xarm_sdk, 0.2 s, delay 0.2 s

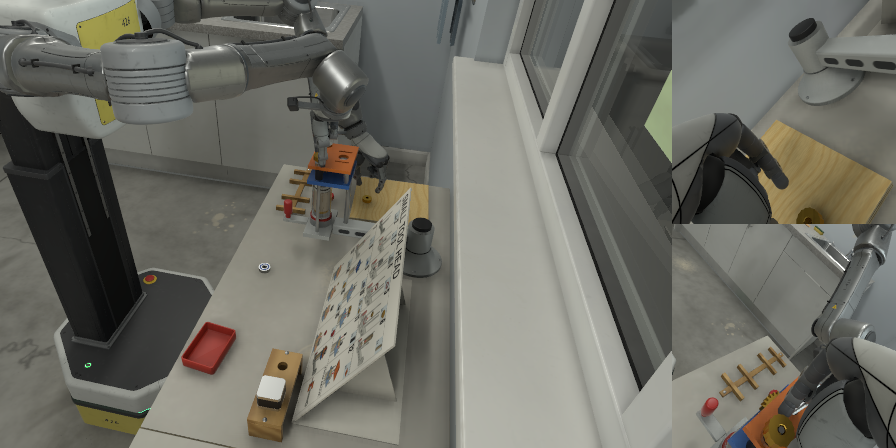R 596 -48 290, 0 -2 -100, -34 94 -2, 19, tips 15 26 134, 16 75 135, 7 48 69, -11 46 61. L 690 201 71, 0 0 -100, -94 34 0, 28, tips 14 -20 134, 17 -81 135, 7 -47 80, -11 -44 71. Base. Camera 779 -954 816, -12 78 -61, 98 19 5
right.set_servo_cartesian([596.1, -48.2, 290.2, -178.8, -0.6, -160.3])
right.set_gripper_position(156)
right.move_thumb(14.6, 26.3, 133.8)
right.move_index(16.3, 74.9, 135.4)
right.move_middle(7.0, 48.2, 68.7)
right.move_ring(-10.8, 46.5, 61.2)
left.set_servo_cartesian([690.4, 200.7, 71.1, 180.0, 0.0, -109.7])
left.set_gripper_position(226)
left.move_thumb(13.6, -20.1, 134.1)
left.move_index(16.8, -80.6, 135.3)
left.move_middle(6.9, -47.2, 80.2)
left.move_ring(-11.0, -43.7, 71.1)
base.move(0.0, 0.0, 0.0)

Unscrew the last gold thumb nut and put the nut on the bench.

right.set_servo_cartesian([597.1, -48.6, 290.8, -179.8, -0.1, -199.2])
right.set_gripper_position(148)
right.move_thumb(15.0, 26.5, 133.8)
right.move_index(16.3, 75.3, 135.4)
right.move_middle(7.0, 46.8, 79.4)
right.move_ring(-10.8, 43.5, 69.8)
left.set_servo_cartesian([690.4, 201.1, 71.0, 180.0, 0.0, -109.7])
left.set_gripper_position(229)
left.move_thumb(14.0, -20.0, 134.1)
left.move_middle(6.9, -46.8, 79.7)
left.move_ring(-10.7, -43.8, 70.5)
